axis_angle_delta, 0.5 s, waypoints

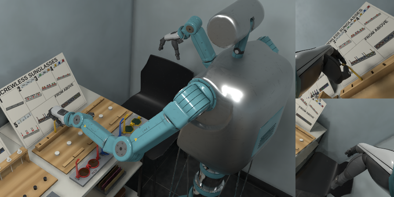R 485 -201 309, 0 0 -100, 100 0 0, 96, tips 15 -12 123, 21 106 124, 4 106 125. L 635 407 125, 49 9 -86, -85 -18 -50, 0, tips 18 -35 106, 19 -55 108, 7 -43 74. Base. Camera -411 990 1264, 49 -58 -65, -72 -69 7

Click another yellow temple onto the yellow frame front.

right position: 0.0 0.0 0.0
left position: -0.1 -0.1 2.4; rotation: -0.07 0.74 -0.67 0.7; gripper: 0.1; thumb: 0.0 -0.5 -0.2; index: 0.0 0.4 -0.2; middle: 0.0 0.0 -0.5
base: 0.0 0.0 0.0
